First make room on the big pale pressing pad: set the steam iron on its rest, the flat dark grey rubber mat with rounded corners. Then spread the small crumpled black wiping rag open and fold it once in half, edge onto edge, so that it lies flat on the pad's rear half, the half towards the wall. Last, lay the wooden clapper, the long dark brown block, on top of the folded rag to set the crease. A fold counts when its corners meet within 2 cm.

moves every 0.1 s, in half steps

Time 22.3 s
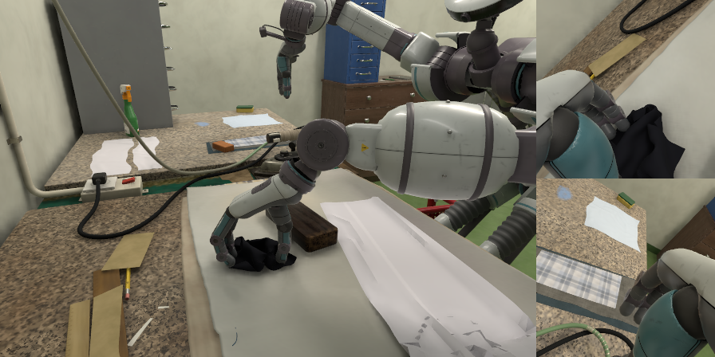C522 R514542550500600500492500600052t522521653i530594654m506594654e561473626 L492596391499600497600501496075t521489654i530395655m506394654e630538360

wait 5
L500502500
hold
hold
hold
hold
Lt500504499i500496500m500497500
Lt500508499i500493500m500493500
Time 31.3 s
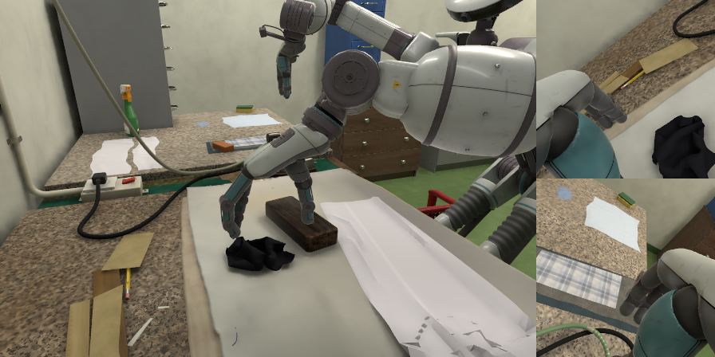C522 R514542550500600500492500600052t522521653i530594654m506594654e561472626 L500574382500600499598501520105t522503653i530380656m506376654e637529357

L477542528498526501500t500489500i500505498m500511500
L475544529497528499500t500489500i500506499m500511500
L475544529497528499500i500508500m500511500e478516511
L478542525500524500500t500493500i500510500m500511500e480512510
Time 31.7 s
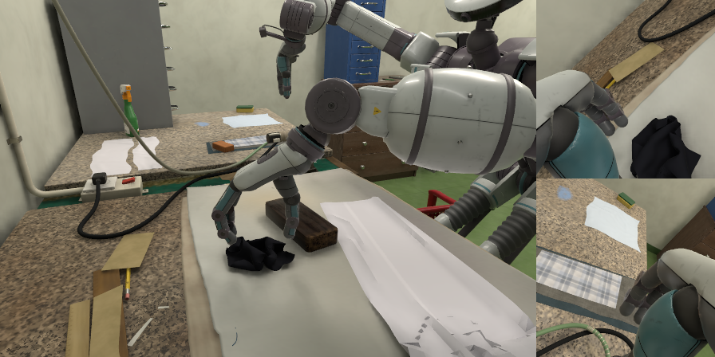C522 R514542550500600500492500600052t522521653i530594654m506594654e561472626 L495583388500600497600500500081t522491653i530389655m506390654e632532359

L484540519500518500500t500495500i500506500m500505500
L491538512500512500500i500505500m500505500
L496536505i500502500m500501500
L498534501t500492500i500506500m500504500
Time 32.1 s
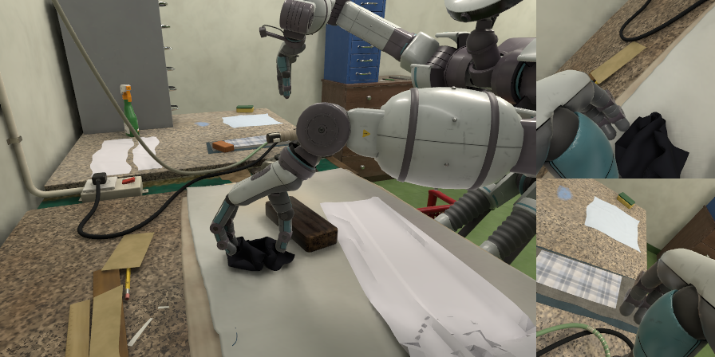C522 R514542550500600500492500600052t522521653i530594654m506594654e561472626 L493591391500600497600500493071t522487653i530395654m506396654e630536360

L498532501t500499500i500502500m500501500
L498528501t500495500i500504500m500503500
L500518500t500504500i500499500m499500500
hold
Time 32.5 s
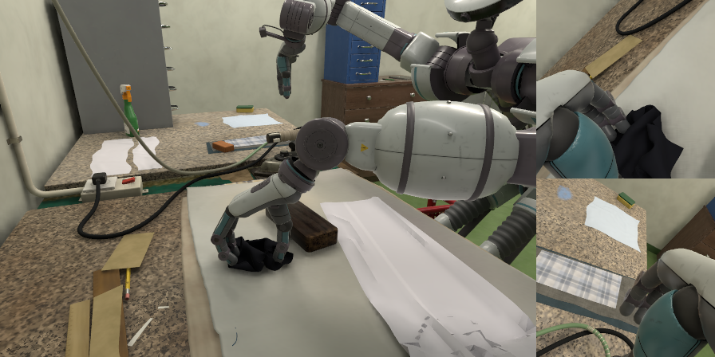C522 R514542550500600500492500600052t522521653i530594654m506594654e561473626 L493595391500600498600500493066t522484653i530398654m506398654e629538361

Lm500499500
hold
hold
hold
L500502500
